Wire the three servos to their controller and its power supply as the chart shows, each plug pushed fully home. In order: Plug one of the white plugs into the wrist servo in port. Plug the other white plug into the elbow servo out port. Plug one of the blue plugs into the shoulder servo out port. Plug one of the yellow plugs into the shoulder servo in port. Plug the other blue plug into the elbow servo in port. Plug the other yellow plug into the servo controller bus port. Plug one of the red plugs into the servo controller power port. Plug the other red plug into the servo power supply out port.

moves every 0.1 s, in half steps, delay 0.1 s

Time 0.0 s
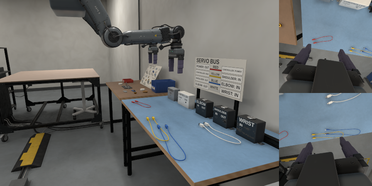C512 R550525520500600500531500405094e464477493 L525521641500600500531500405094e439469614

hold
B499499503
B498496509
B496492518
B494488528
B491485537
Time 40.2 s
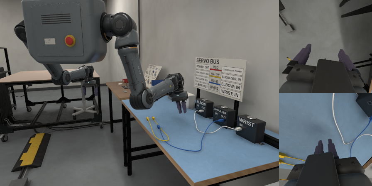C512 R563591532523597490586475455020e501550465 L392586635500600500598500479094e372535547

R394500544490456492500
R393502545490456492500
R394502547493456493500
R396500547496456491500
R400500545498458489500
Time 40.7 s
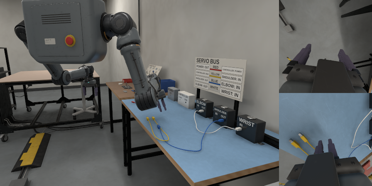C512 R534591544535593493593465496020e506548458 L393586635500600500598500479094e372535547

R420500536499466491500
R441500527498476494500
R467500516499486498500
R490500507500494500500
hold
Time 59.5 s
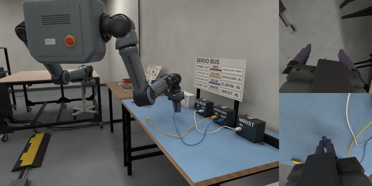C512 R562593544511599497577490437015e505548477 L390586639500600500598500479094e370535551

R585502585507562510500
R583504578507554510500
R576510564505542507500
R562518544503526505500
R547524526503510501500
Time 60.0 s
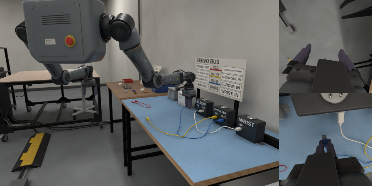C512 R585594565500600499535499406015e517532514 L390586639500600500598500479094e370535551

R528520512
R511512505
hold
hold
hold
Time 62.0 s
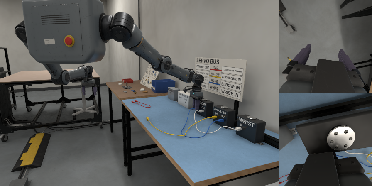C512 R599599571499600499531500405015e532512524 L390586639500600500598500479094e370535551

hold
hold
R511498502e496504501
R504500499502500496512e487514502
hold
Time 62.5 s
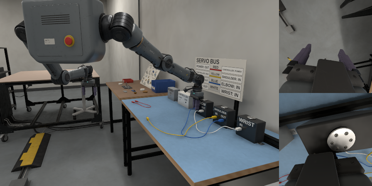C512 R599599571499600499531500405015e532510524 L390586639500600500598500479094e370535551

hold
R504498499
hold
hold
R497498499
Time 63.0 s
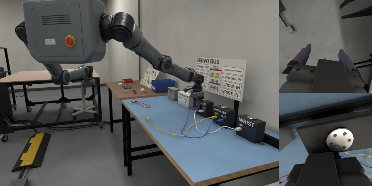C512 R599598571500600500531500405027e531512525 L390586639500600500598500479094e370535551

R495478496
R489458498502500496500
R474464498509500489500
R459482494516500481500e420586472
R453496489518500478500
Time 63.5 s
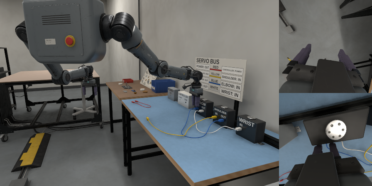C512 R597591571504600504531502405027e524522522 L390586639500600500598500479094e370535551

R459500490518500478493
R470502492516500481500
R478500493511500485500
R489500495506500491500
hold
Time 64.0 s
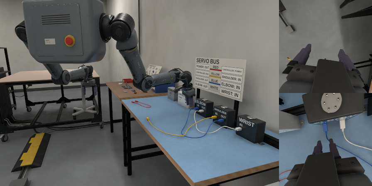C512 R587591568522596519532512406027e502538515 L390586639500600500598500479094e370534551

hold
hold
R498500501
hold
hold
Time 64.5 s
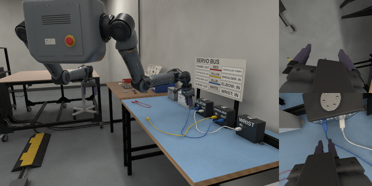C512 R587591568523595520532512406020e500539515 L390586639500600500598500479094e370534551

B500500501
B503501509
B510503525
B517506542
B521508555
B522509559
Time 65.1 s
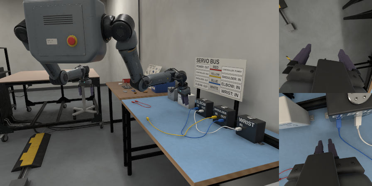C512 R580591583522595522539512409020e497539525 L379587640500600500599500486094e364535551

B521509556
B517507545
B511504530
hold
hold
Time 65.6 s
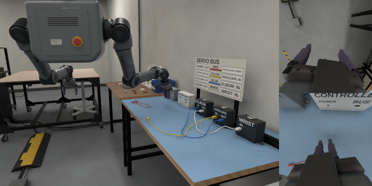C512 R554591624517595525555512417020e484539550 L345586642500600500600500505094e349534551

hold
hold
hold
hold
hold
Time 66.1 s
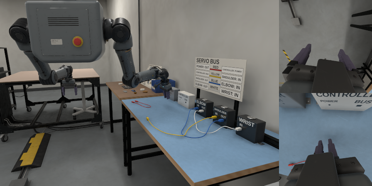C512 R554591623517595525555512417020e484539549 L346586641500600500600500505094e349534551

R484500477503490501500
R464500455505478504500
R446504428506466505500
R436502415507458503500
R432502406502456496500
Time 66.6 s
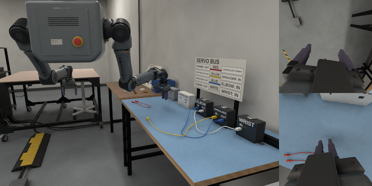C512 R547591614511594531567516427020e477545540 L346586641500600500600500505094e349534551

R433502403497456492500
R435502402491458484500
R436502401487458477500
R437504398482458474500
R442502402481460472500
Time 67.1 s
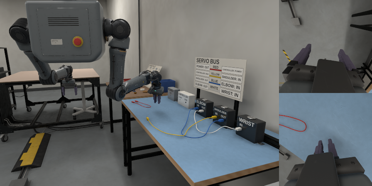C512 R529591587509595530592504460020e463552510 L346586641500600500600500505094e349534551

R451500415477464474500
R458500429477470477500
R464502437475472478500e669438393
R465502442476474480500e677424436
R467502445476478483500e669422481
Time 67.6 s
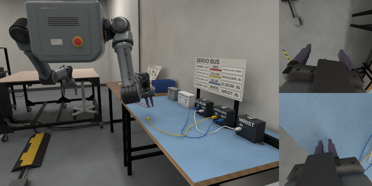C512 R516591564526595515597475493020e493542469 L346586641500600500600500505094e349534551

R468502447476480483500e642428516
R473500453479480483500e606440531
R479500459480484485500e574458536
R487500475487492492500e537480525
Re508496509
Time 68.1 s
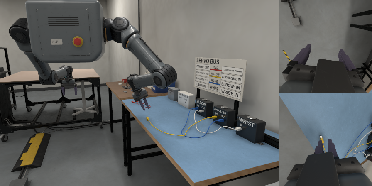C512 R508591550541591502590460518020e530523473 L346586641500600500600500505094e349534551

hold
R500502500500500500500
hold
R503500501
hold
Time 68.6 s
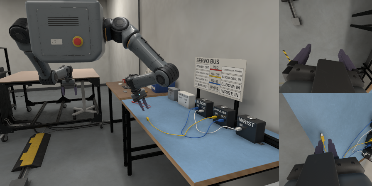C512 R508591549541591501589459520020e531523474 L346586641500600500600500505094e349534551

R500502500
R501514494
R502530489
R504540485500502500500
R505542482
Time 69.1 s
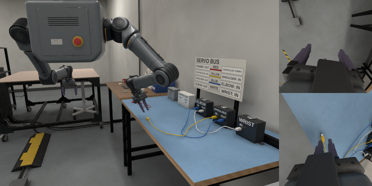C512 R508594548541591501589459520020e531523474 L346586641500600500600500505094e349534551

R503538483500502500500
R504532488
R501526494
R499522498
R500516500
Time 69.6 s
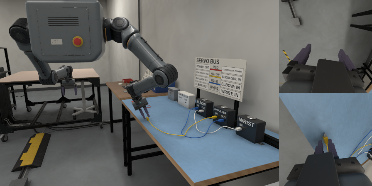C512 R509604544542591500589459519020e529523472 L346586641500600500600500505094e349534551

R501510502
R509510503
R519510504500500500497
R517512503
hold
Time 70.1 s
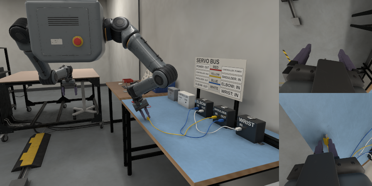C512 R512606545542591501589458518021e528524472 L346586641500600500600500505094e349534551

hold
R499504498498500501497
hold
hold
hold
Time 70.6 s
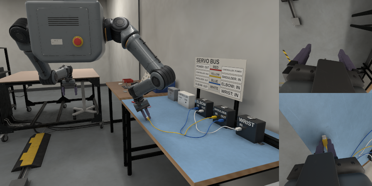C512 R512606545541591500590460519016e526525470 L346586641500600500600500505094e349534551

Re496500491
Re491500487
Re489502488
Re490504492
Re489508495
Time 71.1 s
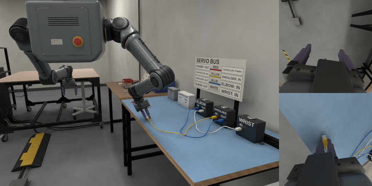C512 R512606545541591500589459519016e524525468 L346586641500600500600500505094e349534551

Re486510497
hold
Re488512504
hold
Re487516509
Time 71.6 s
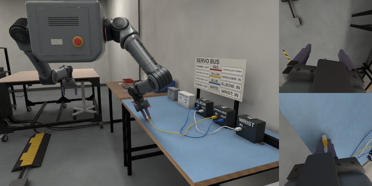C512 R512606545541591500589459519016e521527467 L346586641500600500600500505094e349534551

Re485520513
Re487518514
Re489518515
Re487518516
Re485520517
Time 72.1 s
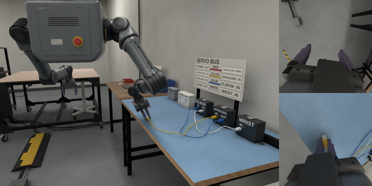C512 R512606545541591500589459519016e517532470 L346586641500600500600500505094e349534551

Re485520520
R500504500500500507500e483518517
R501508502500500522500e481512504
R500510500500498532500e479508495
R498510501500498532500e533484506
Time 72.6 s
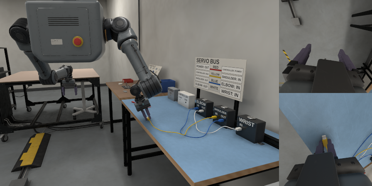C512 R512607545534594500592466519016e510537472 L346586641500600500600500505094e349534551

R498510501500498532500e583458515
R500510500499500534500e583450508
R500510500500500532500e564454504
R500506500501500519500e536470502
R500504500
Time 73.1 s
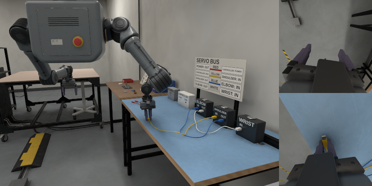C512 R512608545503600500598497520016e525528474 L346586641500600500600500505094e349534551

R500504500500500500500
hold
R500498500502500499492
R504476502510500490492e520472479
R507448507520502479492e523456460
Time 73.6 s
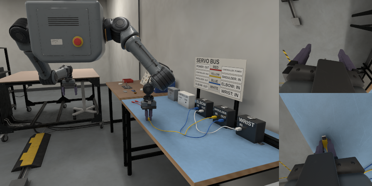C512 R512608545500600500598500520016e526527474 L346586641500600500600500505094e349534551

R520430518527508472500e505460448
R533426533530518470500e491474452
R556450553520534476500
R576480571511548488500e515540582
R584496586507556493500e553516629
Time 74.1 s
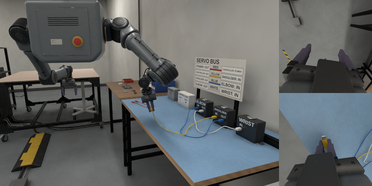C512 R520593552525595519597474503015e528521467 L346587641500600500600500505094e349534551

R590500584504558495500e575480643
R588500578503558501500e574452639
R584500576502558506500e557448621
R579500576504556512500e538452605
R576502579505556518500e515474589
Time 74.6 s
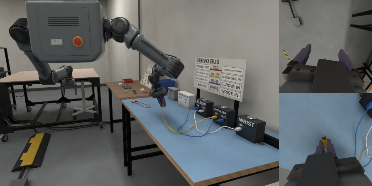C512 R543593575534594507583474452015e544516502 L346586641500600500600500505094e349534551

R576502579506556523500e491502582
R572500579507554527500
R562502572507548524500
R556502563508542522500
R550506555505536518500
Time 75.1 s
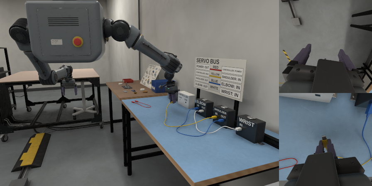C512 R563593596513599498552492415015e542513527 L346586641500600500600500505094e349535551

R548512545505526514500
R548518537504518509500
R541522525501510504500e476470568
R533522516e479476551
R519520506e488486528
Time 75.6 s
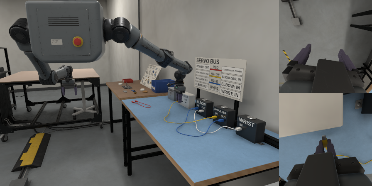C512 R577596608500600500531500405015e536505549 L346586641500600500600500505094e349535551

Re496496508
hold
hold
hold
hold
R506502501
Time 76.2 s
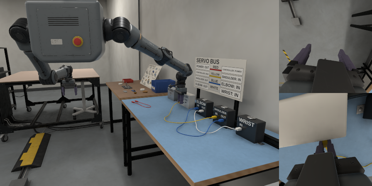C512 R579598608500600500531500405015e535503552 L346586641500600500600500505094e349534551

R513502501
R514502503e501494504
R512502504
R510502500
R509500503e502500499
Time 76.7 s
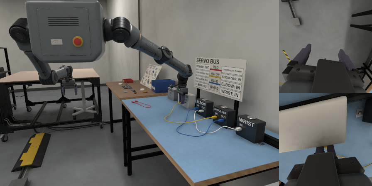C512 R582599609500600500531500405015e534501554 L346586641500600500600500505094e349534551

R511498505e501504497
R511500502e501502497
R512500504
R516498506
R519498506
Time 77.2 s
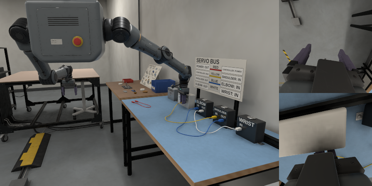C512 R584599609500600499531500405015e534501554 L346586641500600500600500505094e349534551

R519498506e497508499
R522498507e498512497
R525498507e496510498
hold
R518498505
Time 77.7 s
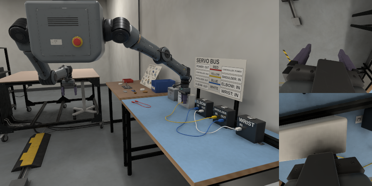C512 R586599610498600498531499405015e534502555 L345586641500600500600500505094e349535551

hold
hold
R512498504504502495500e500512490
R506498501504502495512e501518484
R503498501e502512489
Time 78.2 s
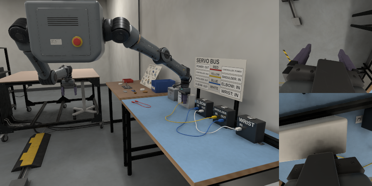C512 R586599610499600499531499405015e533503554 L345586641500600500600500505094e349534551

Re502504496
R504498499
hold
hold
R498498501
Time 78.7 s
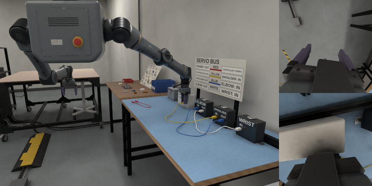C512 R587599610500600500530500405027e534504553 L346586641500600500600500505094e349535551

R496484501e501512487
R492468498e501530470
R478466493507500495500
R462472490512500489500
R454486486513498486500
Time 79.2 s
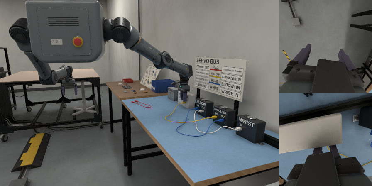C512 R585593610502600502530501405027e534511546 L346586642500600500600500505094e349535551

R454496486515500487505
R462500490513500491500
R473502492509500492500
R484500499
hold
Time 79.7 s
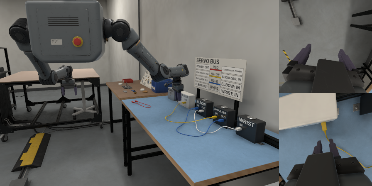C512 R574591607515598514531509405027e528528529 L346586641500600500600500505094e349535551

hold
hold
hold
hold
B503500502
B512503509
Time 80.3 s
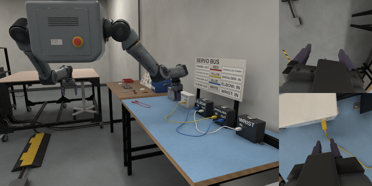C512 R573591607515598514531509405032e528529529 L346586641500600500600500505094e349535551

B525507520
B538510530
B548511538
B555511543
B558511545
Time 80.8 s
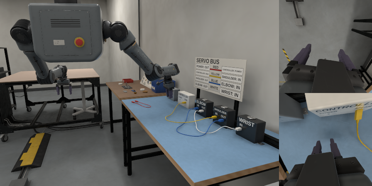C512 R558591635513598516539509409032e519529554 L328586650500600500599500514094e339535560

B556510544
B550509540
B541507532
B529505523
B515503512
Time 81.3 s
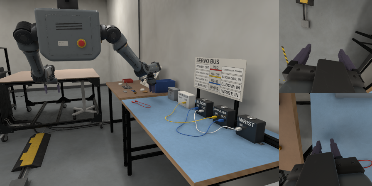C512 R525591686511598517553509416032e500529599 L296586664500600500596500529094e322535577

hold
hold
hold
hold
hold
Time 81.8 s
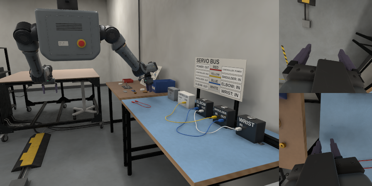C512 R521591690511598517555509417032e497529604 L293587664500600500595500531094e319535578

hold
hold
hold
hold
hold
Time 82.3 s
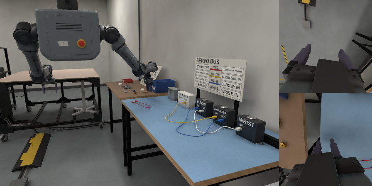C512 R521591691510598518555509417032e497529604 L292586665500600500595500531094e319535578

R498500501500498500500
R497502502501494497500
R492502503501488497500e492510496
R489504502499484496500e484514494
R486504505500482493500e483514493
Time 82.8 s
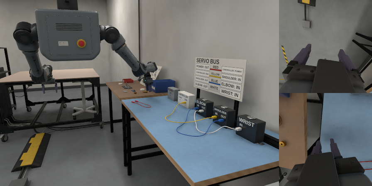C512 R520591691511598518559509420032e497529604 L292586665500600500595500531094e319535578

R485504506500478493500e483516490
R482506503500474493500e480520489
R480506502499470491500e476522487
R480504502498468489500e474524487
R477504501498466489500e471524483
